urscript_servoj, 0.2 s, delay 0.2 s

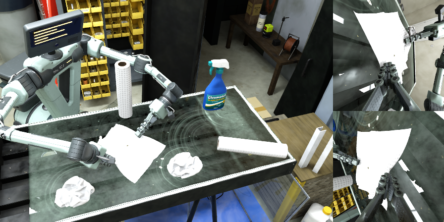R joints 118 59 -116 73 -43 82 -164, 607 -320 931, 7 56 -82, -10 -82 -57, 1. L joints 81 11 -65 54 -57 81 -160, 624 -124 920, -29 -80 -53, -18 -49 85, 0. Torso joints 274. Camera 1117 -935 1903, -31 68 -67, 89 45 4
servoj([2.0593, 1.0319, -2.0332, 1.2828, -0.7511, 1.4251, -2.8538]) # right
rq_move(252) # right
servoj([1.4059, 0.1953, -1.1420, 0.9405, -0.9864, 1.4188, -2.7887]) # left
rq_move(255) # left
set_torso([0.274])

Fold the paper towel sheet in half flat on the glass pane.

servoj([2.1525, 0.9163, -2.0486, 1.2874, -0.8681, 1.5150, -2.7470]) # right
rq_move(255) # right
servoj([1.4046, 0.1943, -1.1434, 0.9392, -0.9880, 1.4191, -2.7892]) # left
